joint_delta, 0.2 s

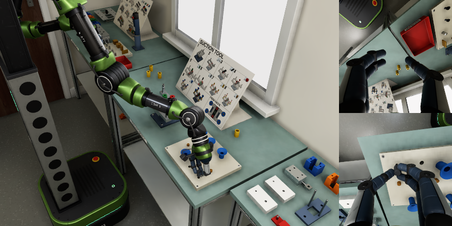R joints 62 19 66 -26 -53 -138, 310 -733 56, 0 0 -100, 8 100 0, 3, tips 0 -9 144, 12 13 146, -12 9 146. L joints -36 -34 137 -46 -83 -97, 319 163 188, 26 -5 -97, 68 71 14, 42, tips 0 30 145, 12 -29 146, -12 -29 146. Torso joints 763. Base. Camera -211 -1302 970, 43 64 -63, 83 -56 -1

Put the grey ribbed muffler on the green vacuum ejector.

R493479615521411462497t500512495i500487495m500493497 L500500500500500500501t500500500i500501500m500501500 B500500500
